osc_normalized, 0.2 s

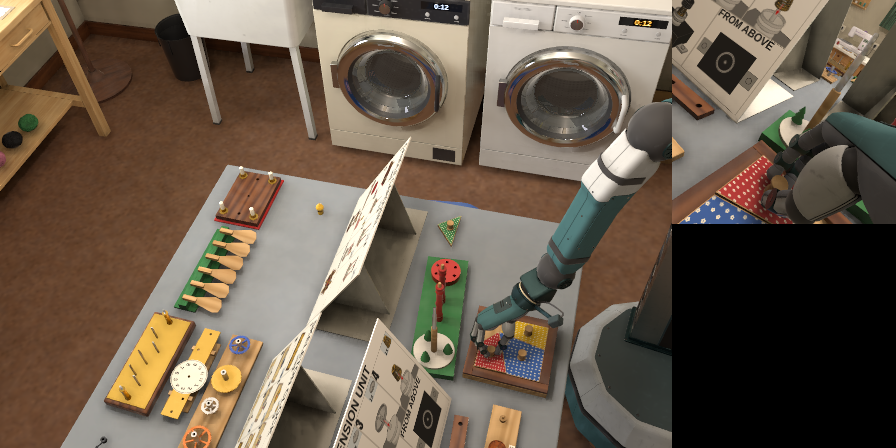R 491 -440 850, 27 7 -96, 38 -92 4, 8, tips 16 36 124, 24 59 125, 6 59 125. Base. Camera 1280 -290 2218, -55 -35 -76, -43 90 -10

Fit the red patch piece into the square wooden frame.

[-0.002, -0.004, 0.000, 0.000, 0.000, 0.000, 1.00, 0.000, 0.000, 0.000, 0.000, 0.000, 0.000, -0.004, 0.009, 0.001, 0.000, 0.000, 0.000]
